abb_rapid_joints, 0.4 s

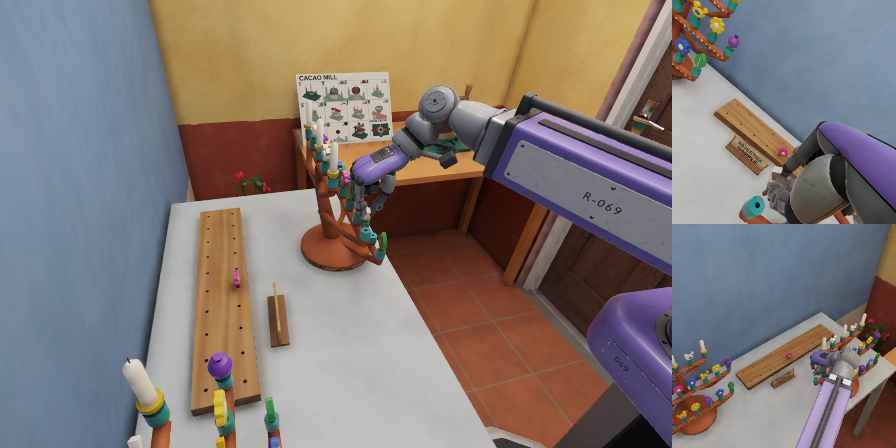R joints 59 96 9 37 -76 -66, 422 -402 1068, 8 -2 -100, 100 6 8, 0, tips 16 37 121, 16 61 122, 7 32 70, -8 29 65, -17 31 57. Torso joints 710. Base. Camera 606 158 1468, -17 -78 -60, -98 19 4
MoveAbsJ [59.4,95.8,8.6,36.6,-76.0,-66.1], vmax, fine, tool0;
g_MoveTo 0.0;
Set_thumb [15.7,37.2,121.4];
Set_index [16.2,61.0,122.0];
Set_middle [7.0,32.2,70.3];
Set_ring [-7.7,29.0,64.5];
Set_little [-17.0,30.7,56.8];
Set_torso [710.4];
Set_base [0.0,0.0,0.0];

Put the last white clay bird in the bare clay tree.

MoveAbsJ [60.9,95.4,13.3,37.2,-78.1,-66.8], vmax, fine, tool0;
g_MoveTo 0.1;
Set_thumb [17.9,50.4,116.3];
Set_index [18.2,47.5,118.2];
Set_middle [6.9,32.1,70.8];
Set_ring [-7.9,29.3,63.2];
Set_little [-16.4,30.8,57.6];
Set_base [0.1,0.1,0.0];
